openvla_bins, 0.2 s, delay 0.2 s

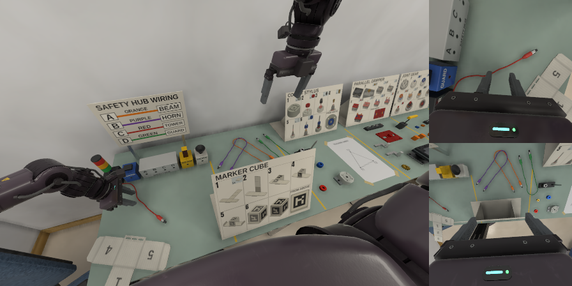R 207 -145 443, 0 67 74, 96 -21 19, 110. L -339 226 589, 31 52 80, 42 67 -61, 38. Base. Head -17 48. Camera 691, 0 -67 -75

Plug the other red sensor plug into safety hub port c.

128 128 128 128 128 128 255 146 138 125 128 158 162 89 128 128 128 128 128
